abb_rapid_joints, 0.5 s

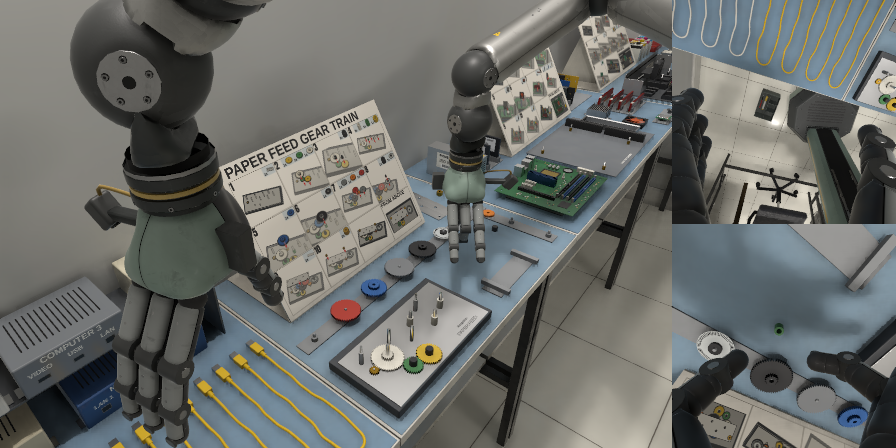R joints 105 53 -123 118 -66 0 36, 441 -269 867, -2 4 -100, -45 89 4, 47, tips 0 -39 138, 23 102 130, 0 26 131, -23 99 132. L joints -18 145 18 113 -56 42 -125, 474 340 1121, 0 0 -100, 0 -100 0, 126, tips 0 76 145, 23 -74 147, 0 -74 147, -23 -74 147. Torso joints 728. Base. Camera 233 533 1426, 44 -71 -55, -87 -49 -5
T_ROB_R: MoveAbsJ [105.4,52.9,-123.0,118.2,-65.9,0.3,35.9], vmax, fine, tool0;
T_ROB_R: g_MoveTo 47.5;
T_ROB_R: Set_thumb [0.0,-39.4,138.4];
T_ROB_R: Set_index [23.0,102.3,129.5];
T_ROB_R: Set_middle [0.0,25.7,131.1];
T_ROB_R: Set_ring [-23.0,98.9,132.5];
T_ROB_L: MoveAbsJ [-18.2,145.1,18.3,112.9,-55.5,41.9,-124.9], vmax, fine, tool0;
T_ROB_L: g_MoveTo 126.1;
T_ROB_L: Set_thumb [0.0,75.7,144.9];
T_ROB_L: Set_index [23.0,-74.1,146.5];
T_ROB_L: Set_middle [0.0,-74.1,146.5];
T_ROB_L: Set_ring [-23.0,-74.1,146.5];
Set_torso [728.1];
Set_base [0.0,0.0,0.0];

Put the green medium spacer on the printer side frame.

T_ROB_R: MoveAbsJ [100.8,52.3,-124.1,115.5,-62.6,-2.9,33.6], vmax, fine, tool0;
T_ROB_R: g_MoveTo 25.9;
T_ROB_R: Set_thumb [0.0,-24.8,129.0];
T_ROB_R: Set_index [23.0,102.1,129.3];
T_ROB_R: Set_middle [0.0,18.1,131.0];
T_ROB_R: Set_ring [-23.0,103.1,128.6];
Set_base [0.0,-0.1,0.0];
